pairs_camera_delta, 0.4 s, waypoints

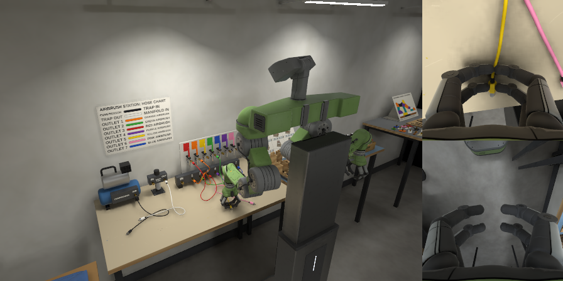R 836 213 1469, 2 92 39, -41 -34 84, 25, tips 18 -21 131, 18 21 130, -18 21 131, -18 -21 131. L 116 409 1546, 3 92 39, 97 -12 23, 0, tips 18 9 130, 18 -5 130, -18 -12 129, -18 12 129. Base. Camera 982, -3 -92 -39

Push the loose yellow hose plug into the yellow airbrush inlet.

R: position x=+0 y=+0 z=+0 rotation rx=+0.0 ry=+0.0 rz=-0.1 grip=-1 thumb thumb_x=+0 thumb_y=+0 thumb_z=+0 index index_x=+0 index_y=+1 index_z=+0 middle middle_x=+0 middle_y=+0 middle_z=+0 ring ring_x=+0 ring_y=-1 ring_z=+0 | L: position x=+0 y=-21 z=-9 rotation rx=-0.1 ry=+0.0 rz=+0.0 thumb thumb_x=+0 thumb_y=-12 thumb_z=-8 index index_x=+0 index_y=+19 index_z=-14 middle middle_x=+0 middle_y=+18 middle_z=-11 ring ring_x=+0 ring_y=-18 ring_z=-11 | base forward=+0 left=+0 turn_left=+0.0
